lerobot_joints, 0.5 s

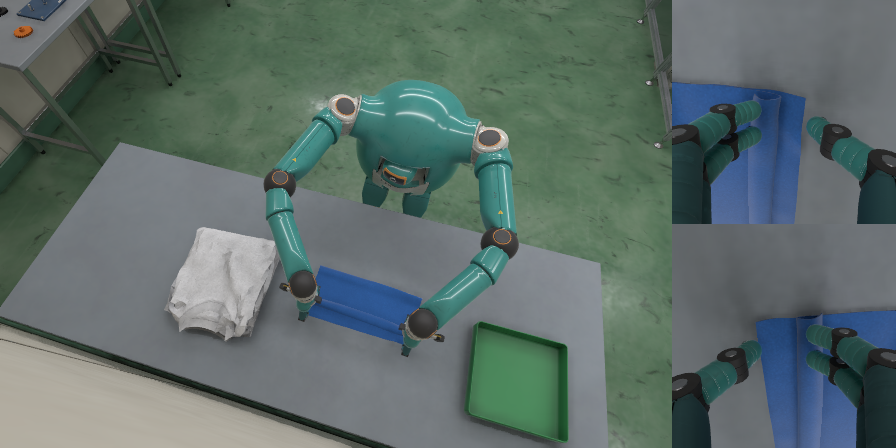R joints 107 45 -83 60 -82 84 39, 628 -176 39, -6 0 -100, -100 3 6, 35, tips 0 -27 146, 12 25 147, -12 25 147. L joints 109 40 -85 53 -80 84 34, 637 144 39, -6 0 -100, 100 -3 -6, 36, tips 0 27 145, 12 -26 146, -12 -26 147. Torso joints 409. Base. Camera 930 -6 1218, -45 -13 -88, -29 96 1
{"right_j1.pos": 106.6, "right_j2.pos": 45.4, "right_j3.pos": -82.5, "right_j4.pos": 59.6, "right_j5.pos": -82.2, "right_j6.pos": 84.5, "right_j7.pos": 38.8, "right_grip.pos": 28, "right_thumb_x.pos": 0.0, "right_thumb_y.pos": -26.7, "right_thumb_z.pos": 145.7, "right_index_x.pos": 11.5, "right_index_y.pos": 25.4, "right_index_z.pos": 146.7, "right_middle_x.pos": -11.5, "right_middle_y.pos": 25.5, "right_middle_z.pos": 146.7, "left_j1.pos": 108.9, "left_j2.pos": 39.5, "left_j3.pos": -85.3, "left_j4.pos": 53.0, "left_j5.pos": -79.7, "left_j6.pos": 83.9, "left_j7.pos": 34.2, "left_grip.pos": 28, "left_thumb_x.pos": 0.0, "left_thumb_y.pos": 26.9, "left_thumb_z.pos": 145.4, "left_index_x.pos": 11.5, "left_index_y.pos": -25.8, "left_index_z.pos": 146.4, "left_middle_x.pos": -11.5, "left_middle_y.pos": -25.7, "left_middle_z.pos": 146.6, "t1.pos": 408.9, "forward.pos": 0.0, "left.pos": 0.0, "turn_left.pos": 0.0}

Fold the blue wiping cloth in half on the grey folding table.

{"right_j1.pos": 108.4, "right_j2.pos": 47.5, "right_j3.pos": -82.1, "right_j4.pos": 62.4, "right_j5.pos": -83.8, "right_j6.pos": 83.2, "right_j7.pos": 40.2, "right_grip.pos": 32, "right_thumb_x.pos": 0.0, "right_thumb_y.pos": -29.3, "right_thumb_z.pos": 145.7, "right_index_x.pos": 11.5, "right_index_y.pos": 27.8, "right_index_z.pos": 146.7, "right_middle_x.pos": -11.5, "right_middle_y.pos": 27.8, "right_middle_z.pos": 146.7, "left_j1.pos": 111.0, "left_j2.pos": 41.6, "left_j3.pos": -85.2, "left_j4.pos": 56.5, "left_j5.pos": -81.5, "left_j6.pos": 82.5, "left_j7.pos": 36.3, "left_grip.pos": 31, "left_thumb_x.pos": 0.0, "left_thumb_y.pos": 28.7, "left_thumb_z.pos": 145.3, "left_index_x.pos": 11.5, "left_index_y.pos": -27.1, "left_index_z.pos": 146.4, "left_middle_x.pos": -11.5, "left_middle_y.pos": -28.1, "left_middle_z.pos": 146.7, "t1.pos": 409.0, "forward.pos": 0.0, "left.pos": 0.0, "turn_left.pos": 0.0}
